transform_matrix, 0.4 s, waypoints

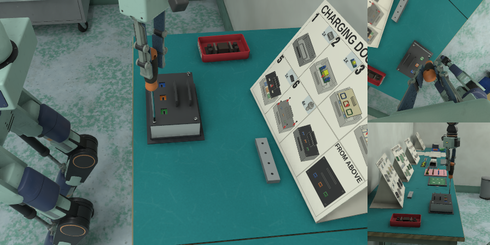R 421 -124 236, -1 -1 -100, -61 -79 2, 31. Base. Camera 435 -707 687, 6 67 -74, 100 -8 0
matrix: 0.790 -0.613 -0.012 0.421 -0.613 -0.790 -0.014 -0.124 -0.001 0.019 -1.000 0.236; gripper: 0.031
base: 0.000 0.000 0.000

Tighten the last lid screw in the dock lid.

matrix: 0.970 -0.245 -0.004 0.427 -0.245 -0.970 -0.009 -0.110 -0.001 0.010 -1.000 0.263; gripper: 0.000
